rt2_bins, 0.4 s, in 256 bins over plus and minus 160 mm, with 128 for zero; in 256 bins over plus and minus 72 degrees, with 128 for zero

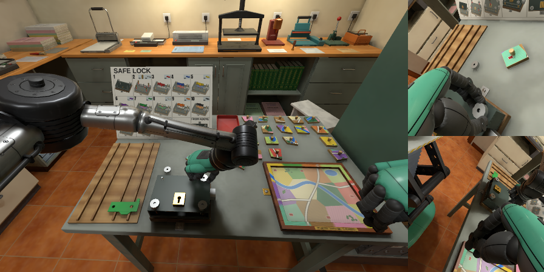R 295 -262 1002, 0 0 -100, -3 100 0, 0, tips 15 58 119, 22 45 123, 5 40 120, -10 42 57, -21 42 52. L 447 49 877, 0 0 -100, -41 -91 0, 16, tips 15 -30 124, 24 -61 125, 7 -62 125, -10 -43 56, -22 -41 51. Base. Head 6 34. Camera 142 9 1306, 75 9 -65, 11 -99 -1

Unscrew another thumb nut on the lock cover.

0 128 128 128 128 128 128 255 128 128 128 128 128 128 128 128 128 128 128 128 128 128 128 128 128 128 128 128 128 195 127 139 130 129 120 130 128 122 130 128 128 128 128 128 128 128 128 128 128 128
